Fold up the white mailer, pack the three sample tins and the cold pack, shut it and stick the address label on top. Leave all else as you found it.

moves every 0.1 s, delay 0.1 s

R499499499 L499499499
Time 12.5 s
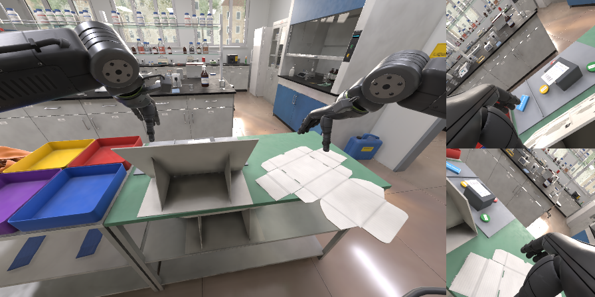C534 R563557340500600500475500597081t513490603i518589604m503589605r489590602l476588586e616526259 L451549339500600500525500403081t513510603i518411604m503410605r489410602l476412586e403518263 E486534

E491501
E468502
E435504
R500499498 E401507
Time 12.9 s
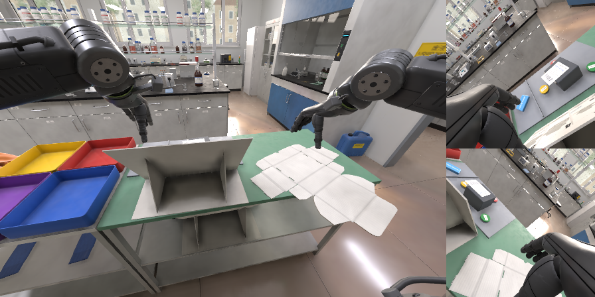C534 R550557346500600500465500594081t513490603i518589604m503589605r489590602l476588586e611526272 L439549334500600500535500406081t513510603i518411604m503410605r489410602l476412586e399518253 E480534

L500500498 E374509
E360510
E360510
E375508
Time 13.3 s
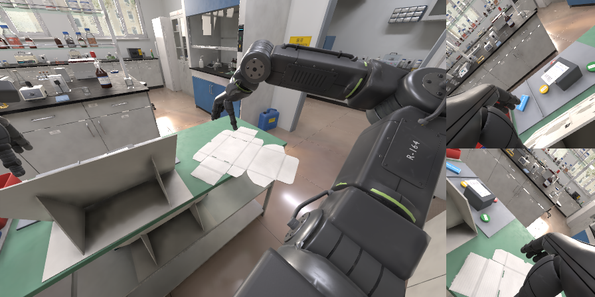C537 R479556356500600500421500561081t513490603i518589604m503589605r489590602l476588586e570525324 L390548286500600500579500439081t513510603i518411604m503410605r489410602l476412586e399517197 E448537

E402507
E439504
hold
hold
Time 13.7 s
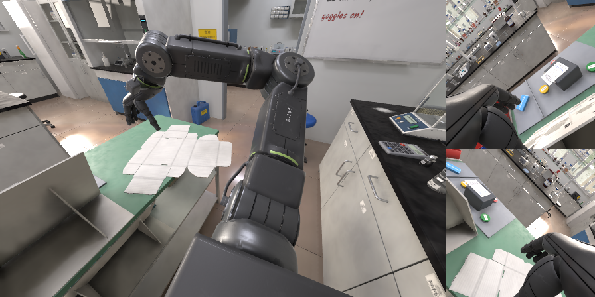C538 R437555342500600500405500532081t513490603i518589604m503589605r489590602l476588586e533525342 L376547247500600500595500468081t513510603i518411604m503410605r489410602l476412586e414516165 E429538

hold
hold
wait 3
B500494498
B500483495
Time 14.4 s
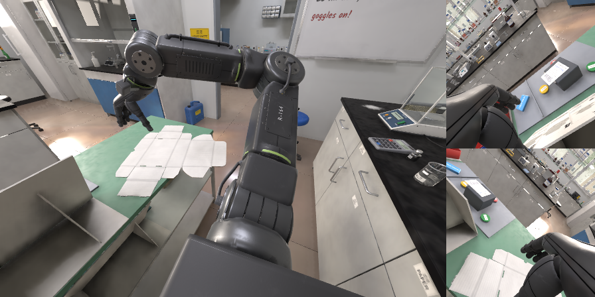C538 R435555341500600500405500531081t513490603i518589604m503589605r489590602l476588586e532525343 L376548245500600500595500470081t513510603i518411604m503410605r489410602l476412586e415516165 E428538

B500470491
B499459487
B499450484
B499444482
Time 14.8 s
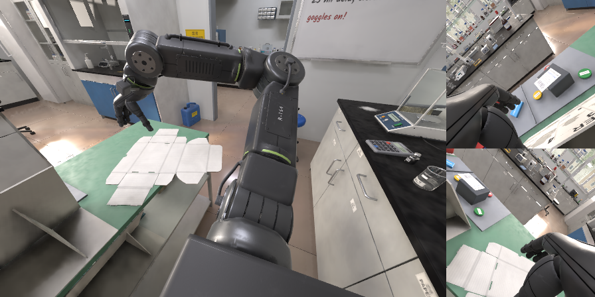C538 R435555341500600500405500531081t513490603i518589604m503589605r489590602l476588586e534525346 L376548246500600500595500469081t513510603i518411604m503410605r489410602l476412586e416516169 E428538

B499442482
B499443482
B499448484
B500456486
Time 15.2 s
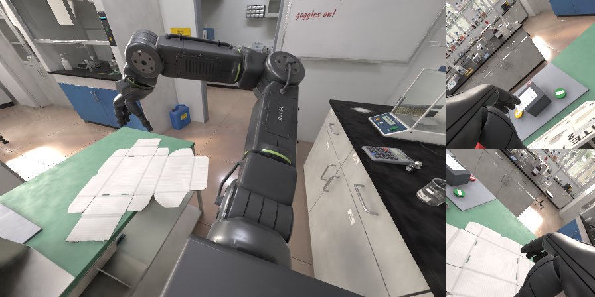C538 R435555341500600499405500531081t513490603i518589604m503589605r489590602l476588586e533525344 L376547245500600500595500470081t513510603i518411604m503410605r489410602l476412586e415516167 E428538

B500466489
B500478493
B500491497
B500495500
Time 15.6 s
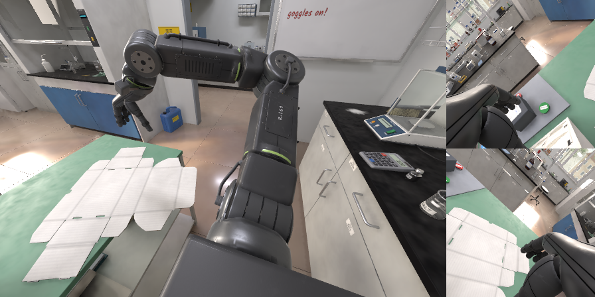C538 R435555340500600499405500531081t513490603i518589604m503589605r489590602l476588586e531524341 L376547244500600500595500470081t513510603i518411604m503410605r489410602l476412586e414516162 E428538

B500491500
B501484500
B501477500
L502499504 B501470500
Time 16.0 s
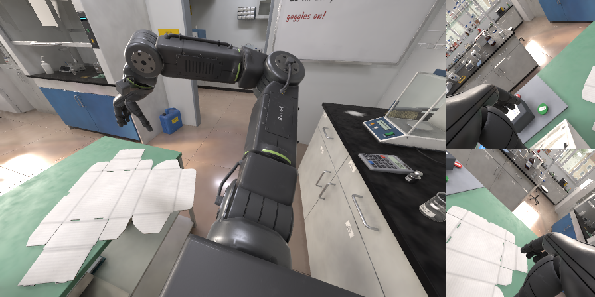C538 R435555341500600500405500531081t513490603i518589604m503589605r489590602l476588586e532525344 L376548245500600500595500470081t513510603i518411604m503410605r489410602l476412586e415517166 E428538

B501463500
B502458500
B502453500
B502448500
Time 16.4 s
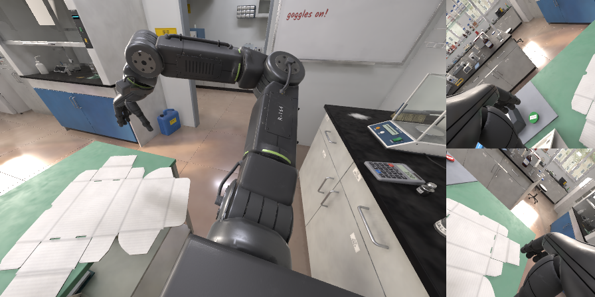C538 R435555341500600500405500531081t513490603i518589604m503589605r489590602l476588586e531525343 L376547245500600500595500470081t513510603i518411604m503410605r489410602l476412586e415516165 E428538

B502444500
B502440500
B503437500
B503435500
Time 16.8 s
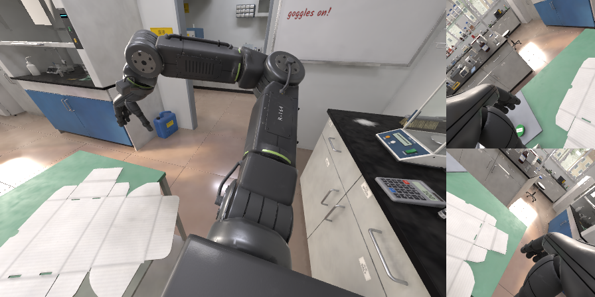C538 R435555341500600500405500531081t513490603i518589604m503589605r489590602l476588586e531525343 L376547245500600500595500470081t513510603i518411604m503410605r489410602l476412586e415516164 E428538

B502433500
B502432500
B503432500
B503432499
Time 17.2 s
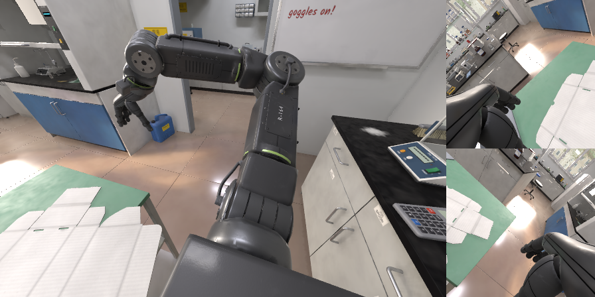C538 R435555341500600500405500531081t513490603i518589604m503589605r489590602l476588586e532525346 L376547245500600500595500470081t513510603i518411604m503410605r489410602l476412586e416516168 E428538

B502433499
B502434500
B503437500
B503440500
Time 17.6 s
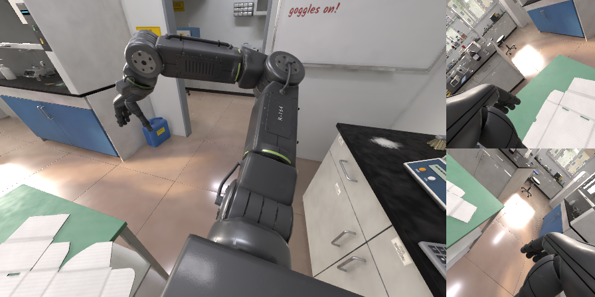C538 R435555341500600500405500531081t513490603i518589604m503589605r489590602l476588586e532525345 L376547245500600500595500470081t513510603i518411604m503410605r489410602l476412586e415516167 E428538

B502444500
B502448500
B502453500
B501459500
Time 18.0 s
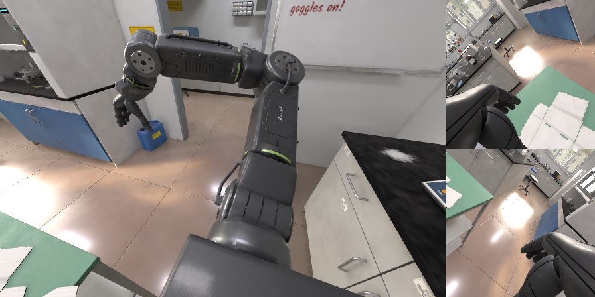C538 R435555341500600500405500531081t513490603i518589604m503589605r489590602l476588586e532524344 L376547245500600500595500470081t513510603i518411604m503410605r489410602l476412586e415516166 E428538

B501464500
B501470500
B501477500
B501484500
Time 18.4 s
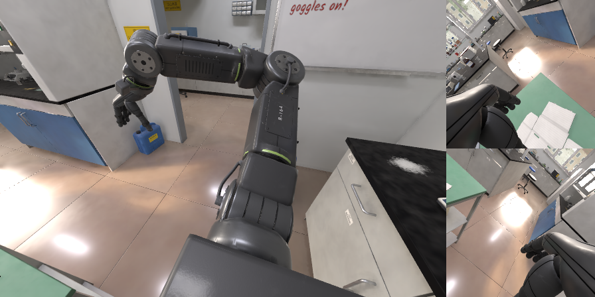C538 R435555340500600499405500531081t513490603i518589604m503589605r489590602l476588586e531524343 L376547245500600500595500470081t513510603i518411604m503410605r489410602l476412586e415516164 E428538

B501490500
B500495501
B500496504
B500492511
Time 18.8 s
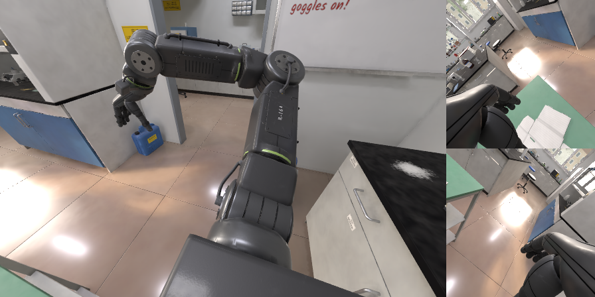C538 R435555340500600500405500531081t513490603i518589604m503589605r489590602l476588586e531524342 L376547245500600500595500470081t513510603i518411604m503410605r489410602l476412586e415516163 E428538

B500487518
B500481525
B501476532
B501470539
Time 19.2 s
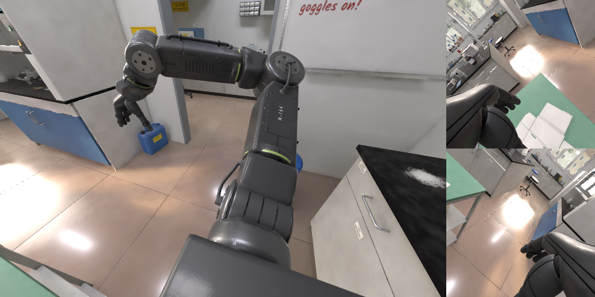C538 R435555341500600500405500531081t513490603i518589604m503589605r489590602l476588586e531525343 L376547245500600500595500470081t513510603i518411604m503410605r489410602l476412586e415516165 E428538

B501466546
B502461552
B502457557
B503453562
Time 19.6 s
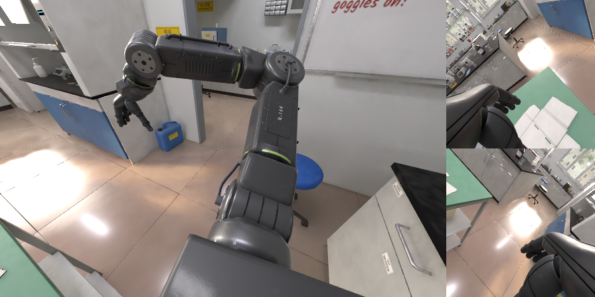C538 R435555341500600500405500531081t513490603i518589604m503589605r489590602l476588586e531525343 L376547245500600500595500470081t513510603i518411604m503410605r489410602l476412586e415516165 E428538

B503450567
B504447571
B504444575
B504441579
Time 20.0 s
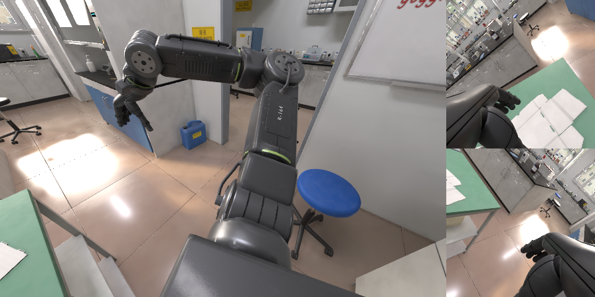C538 R435555341500600500405500531081t513490603i518589604m503589605r489590602l476588586e531525343 L376547245500600500595500470081t513510603i518411604m503410605r489410602l476412586e414516164 E428538

B504438582
B505437584
B505436585
B505435586
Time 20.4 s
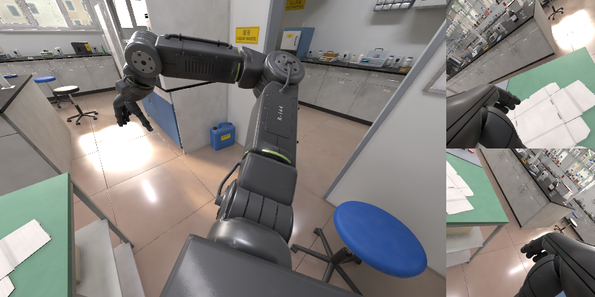C538 R435555341500600500405500531081t513490603i518589604m503589605r489590602l476588586e528525346 L376547245500600500595500470081t513510603i518411604m503410605r489410602l476412586e417516165 E428538

B505435587
B505435587
B505436586
B505437584
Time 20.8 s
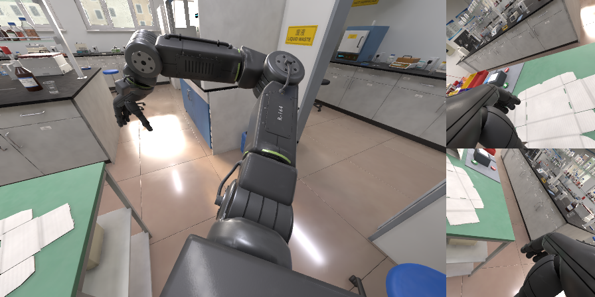C538 R435555341500600500405500531081t513490603i518589604m503589605r489590602l476588586e531525342 L376547245500600500595500470081t513510603i518411604m503410605r489410602l476412586e414516164 E428538

B505438582
B504439580
B504442578
B504445574
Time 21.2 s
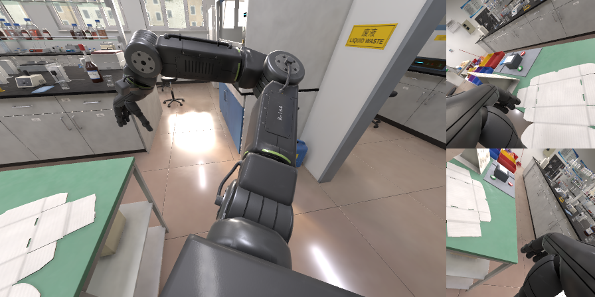C538 R435555341500600500405500531081t513490603i518589604m503589605r489590602l476588586e528525346 L376547245500600500595500470081t513510603i518411604m503410605r489410602l476412586e417516164 E428538

B504448569
B503452564
B502456560
B502459554
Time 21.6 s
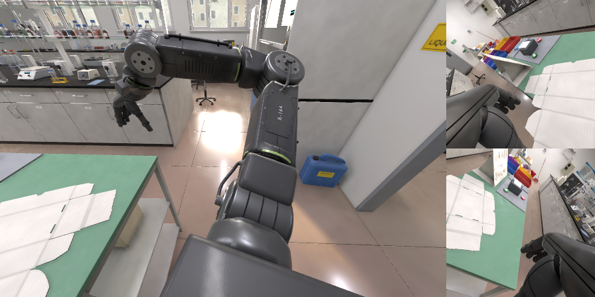C538 R435555341500600500405500531081t513490603i518589604m503589605r489590602l476588586e529524344 L376547245500600500595500470081t513510603i518411604m503410605r489410602l476412586e416516164 E428538

B502463548
B501468542
B501474536
B501479529
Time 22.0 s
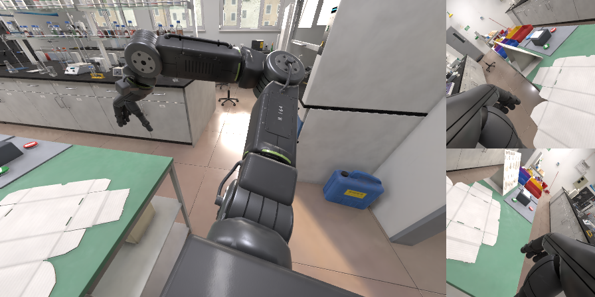C538 R435555341500600499405500531081t513490603i518589604m503589605r489590602l476588586e531524342 L376547245500600500595500470081t513510603i518411604m503410605r489410602l476412586e414516163 E428538

B500484522
B500489515
B500494507
B500493502
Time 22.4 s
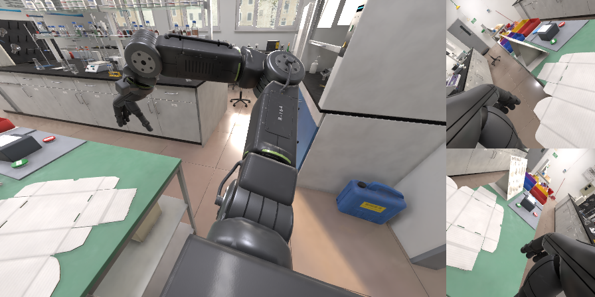C538 R435555341500600500405500531081t513490603i518589604m503589605r489590602l476588586e531524342 L376547245500600500595500470081t513510603i518411604m503410605r489410602l476412586e415516164 E428538

B500483500
B500469500
B500458500
B500454500
